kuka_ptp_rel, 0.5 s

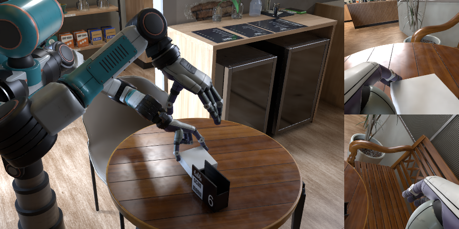R joints 113 37 -76 95 -107 93 -125, 601 -119 1124, 0 0 -100, 100 0 0, 93, tips 15 -10 122, 21 103 119, 4 105 123, -13 105 119, -28 101 98. L joints 35 45 -43 124 13 -82 106, 549 165 806, 37 -40 -84, -75 -67 0, 93, tips 14 7 122, 24 -103 119, 6 -100 124, -9 -29 70, -17 -30 60. Torso joints 305. Camera 718 -816 1505, -21 85 -48, 97 23 0

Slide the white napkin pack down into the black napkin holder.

L: PTP_REL {A1 12.54, A2 1.23, A3 -3.37, A4 -1.76, A5 14.79, A6 -8.43, A7 -18.83}
L: GRIP(78.4)
L: SET_thumb({thumb_x 0.2, thumb_y 1.0, thumb_z 0.0})
L: SET_index({index_x -0.3, index_y -0.7, index_z -0.9})
L: SET_ring({ring_x 0.2, ring_y 0.2, ring_z -4.4})
L: SET_little({little_x -0.1, little_y -0.5, little_z -1.0})
